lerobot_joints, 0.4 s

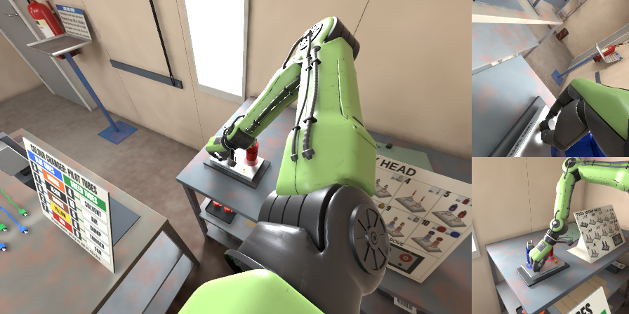R joints -52 114 116 -30 93, 441 -398 893, 7 -26 -96, 97 26 0, 7, tips 14 31 124, 17 60 126, 7 45 63, -10 43 56. Torso joints 713. Base. Head -52 50. Camera 96 -60 1464, 40 -51 -77, -79 -61 0
{"j1.pos": -51.7, "j2.pos": 114.4, "j3.pos": 116.4, "j4.pos": -29.7, "j5.pos": 92.8, "grip.pos": 7, "thumb_x.pos": 14.1, "thumb_y.pos": 30.7, "thumb_z.pos": 123.6, "index_x.pos": 16.9, "index_y.pos": 60.5, "index_z.pos": 125.6, "middle_x.pos": 6.9, "middle_y.pos": 44.9, "middle_z.pos": 63.2, "ring_x.pos": -9.9, "ring_y.pos": 43.2, "ring_z.pos": 56.1, "t1.pos": 713.3, "forward.pos": 0.0, "left.pos": 0.0, "turn_left.pos": 0.0, "pan.pos": -52.1, "tilt.pos": 50.0}

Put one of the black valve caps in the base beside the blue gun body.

{"j1.pos": -52.1, "j2.pos": 114.7, "j3.pos": 116.1, "j4.pos": -29.3, "j5.pos": 93.1, "grip.pos": 0, "thumb_x.pos": 14.8, "thumb_y.pos": 35.5, "thumb_z.pos": 122.1, "index_x.pos": 17.4, "index_y.pos": 54.3, "index_z.pos": 123.8, "middle_x.pos": 6.9, "middle_y.pos": 44.5, "middle_z.pos": 63.7, "ring_x.pos": -9.9, "ring_y.pos": 43.2, "ring_z.pos": 56.0, "t1.pos": 710.4, "forward.pos": 0.0, "left.pos": 0.0, "turn_left.pos": 0.0, "pan.pos": -52.1, "tilt.pos": 50.0}
